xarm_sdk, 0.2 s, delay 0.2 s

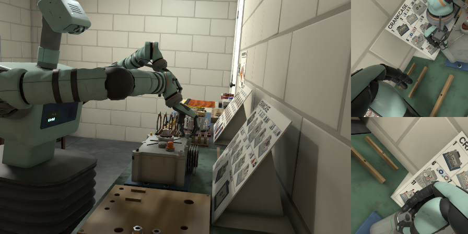R 496 195 981, 1 0 -100, 99 11 1, 16, tips 11 25 104, 18 53 106, 3 53 105. L 365 363 1092, 1 0 -100, -98 19 -1, 66, tips 13 0 105, 20 -79 106, 5 -78 105. Camera 741 -872 1241, -26 95 -18, 96 28 6
right.set_servo_cartesian([496.1, 195.2, 980.9, 179.6, 0.3, 96.5])
right.set_gripper_position(167)
right.move_thumb(10.7, 24.5, 104.2)
right.move_index(17.8, 52.7, 105.6)
right.move_middle(3.0, 53.3, 105.0)
left.set_servo_cartesian([364.6, 362.6, 1092.3, -179.7, -0.2, -101.2])
left.set_gripper_position(697)
left.move_thumb(12.8, 0.0, 104.7)
left.move_index(19.9, -78.8, 105.7)
left.move_middle(5.1, -78.5, 105.1)

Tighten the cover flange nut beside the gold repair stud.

right.set_servo_cartesian([495.0, 193.0, 980.8, 180.2, 0.5, 145.3])
right.set_gripper_position(298)
right.move_thumb(12.1, 18.9, 104.2)
right.move_index(17.8, 59.2, 105.6)
right.move_middle(3.1, 60.1, 104.8)
left.set_servo_cartesian([364.7, 361.2, 1092.7, -179.7, 0.0, -101.2])
left.set_gripper_position(698)
left.move_thumb(13.0, 0.5, 104.8)
left.move_index(19.9, -78.9, 105.7)
left.move_middle(5.9, -78.6, 105.2)
